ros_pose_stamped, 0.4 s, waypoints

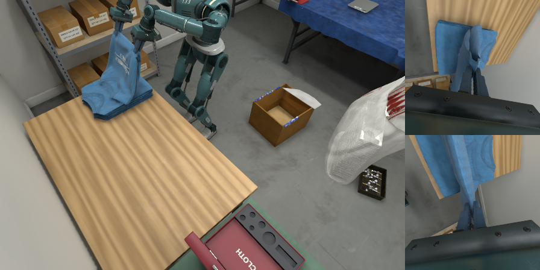R 473 -110 1101, 49 -1 -87, 87 -3 49, 7. L 483 96 1101, 48 -18 -86, 87 -2 50, 6. Base. Camera 985 1148 1871, -40 -45 -80, -74 67 0
right_pose: {position: {x: 0.4731, y: -0.1097, z: 1.1014}, orientation: {x: 0.695, y: 0.673, z: 0.178, w: 0.182}}
right_gripper: {position: 0.0065}
left_pose: {position: {x: 0.4831, y: 0.0957, z: 1.1012}, orientation: {x: 0.704, y: 0.657, z: 0.119, w: 0.241}}
left_gripper: {position: 0.0060}
base: {forward: 0.0000, left: 0.0000, turn_left: 0.000}

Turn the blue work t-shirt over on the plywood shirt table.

right_pose: {position: {x: 0.4662, y: -0.1101, z: 1.1934}, orientation: {x: 0.694, y: 0.673, z: 0.178, w: 0.183}}
right_gripper: {position: 0.0046}
left_pose: {position: {x: 0.4760, y: 0.0954, z: 1.1933}, orientation: {x: 0.704, y: 0.658, z: 0.119, w: 0.241}}
left_gripper: {position: 0.0049}
base: {forward: 0.0001, left: 0.0000, turn_left: 0.000}
